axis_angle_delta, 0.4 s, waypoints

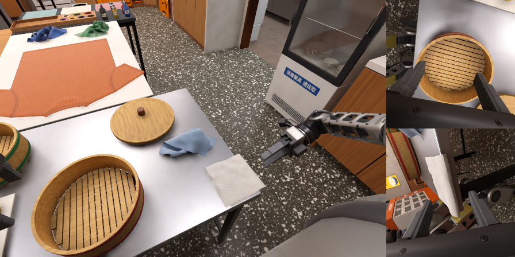R 313 -380 809, -2 90 -44, 1 -44 -90, 58. L 357 211 1002, 0 0 -100, 100 2 0, 80. Base. Head -24 48. Camera 112 -32 1321, 61 -27 -74, -41 -91 0

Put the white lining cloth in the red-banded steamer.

right position: 0.2 2.4 -1.2; rotation: 1.00 0.02 0.01 3.6; gripper: 5.9
left position: 0.0 -0.1 0.0; rotation: 0.63 -0.11 0.77 0.2
base: 0.0 0.0 0.0
